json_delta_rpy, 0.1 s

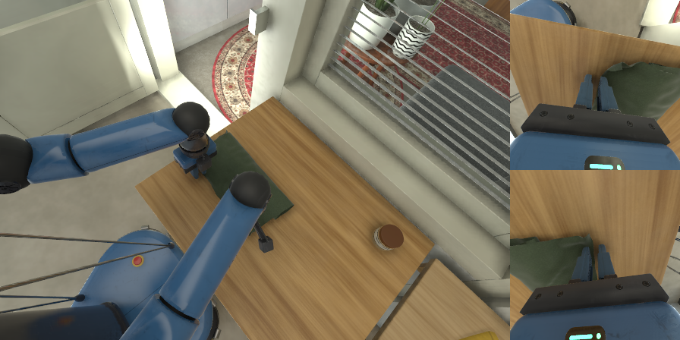R 416 -93 16, -5 0 -100, -100 0 5, 16. L 421 100 17, -5 0 -100, 100 0 -5, 15. Base. Camera 293 -200 679, 35 27 -90, 76 -65 9

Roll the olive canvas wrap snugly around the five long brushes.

{"right": {"position": {"x": -5.2, "y": 0.1, "z": 0.3}}, "left": {"position": {"x": -5.3, "y": 1.9, "z": -0.3}, "grip": 0.19}}
